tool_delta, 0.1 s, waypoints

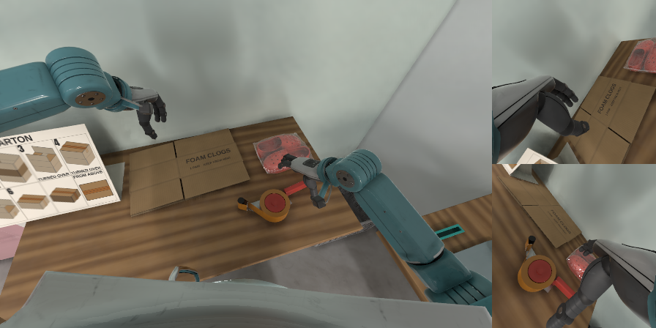R 154 532 309, 1 100 0, -53 0 85, 96, tips 15 -31 113, 21 123 112, 4 124 114. L -234 373 396, 0 100 0, -7 0 -100, 46, tips 15 -16 125, 21 -77 125, 4 -77 125. Base. Head 4 54. Camera 1516, 0 81 59, 100 0 0

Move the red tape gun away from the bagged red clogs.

R519513511499501481500t500500500i500499501m500500500 L499500500t500499500i500499500m500499500 B500501500 E499500
